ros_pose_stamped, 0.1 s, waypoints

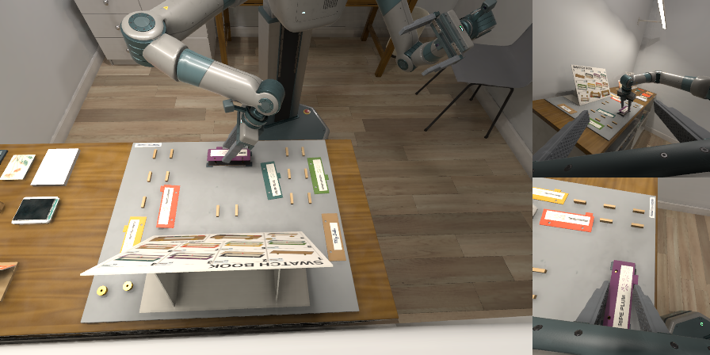R 478 -497 51, -18 -47 -87, -93 36 0, 47. L 512 99 284, 9 -99 -7, -91 -11 39, 128. Base. Camera 981 -592 722, -47 22 -86, 40 92 2
right_pose: {position: {x: 0.4782, y: -0.4970, z: 0.0514}, orientation: {x: 0.547, y: -0.796, z: 0.147, w: 0.213}}
right_gripper: {position: 0.0471}
left_pose: {position: {x: 0.5123, y: 0.0994, z: 0.2844}, orientation: {x: 0.628, y: -0.375, z: 0.400, w: 0.551}}
left_gripper: {position: 0.1280}
base: {forward: 0.0000, left: 0.0000, turn_left: 0.000}

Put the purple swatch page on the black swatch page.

right_pose: {position: {x: 0.4774, y: -0.4971, z: 0.0325}, orientation: {x: 0.547, y: -0.796, z: 0.147, w: 0.212}}
right_gripper: {position: 0.0413}
left_pose: {position: {x: 0.5124, y: 0.0990, z: 0.2842}, orientation: {x: 0.628, y: -0.376, z: 0.401, w: 0.551}}
